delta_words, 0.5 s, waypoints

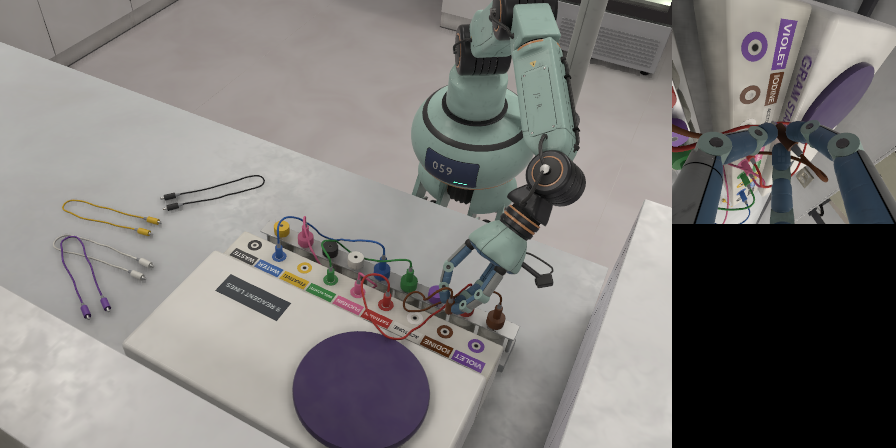R 201 834 671, -58 71 -40, -56 -70 -44, 12, tips 0 -16 147, 12 4 147, -12 4 147. Base. Camera 1027, 1 70 71, 100 -1 0

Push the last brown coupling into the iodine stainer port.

R right 4 down 28 near 1 tipleft 2 close 12t500500500i489499495m511499496 B500500500
